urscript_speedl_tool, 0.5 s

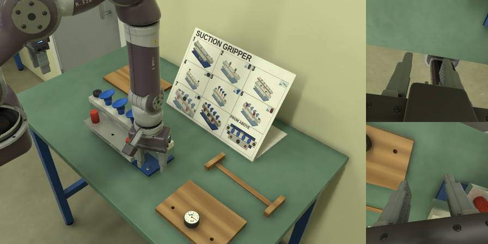R -82 699 640, 0 100 1, -96 0 26, 52. L -467 626 1005, 0 100 0, 71 0 -70, 44. Base. Camera 838, 0 65 76, 100 0 0

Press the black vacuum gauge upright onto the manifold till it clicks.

speedl(in_tool([0.059, -0.102, 0.035, 0.00, 0.01, -0.30]), a=5) # right
rq_move(115) # right
speedl(in_tool([0.000, 0.001, 0.000, 0.00, 0.00, 0.00]), a=5) # left
rq_move(135) # left
set_base([0.000, 0.000, 0.000])
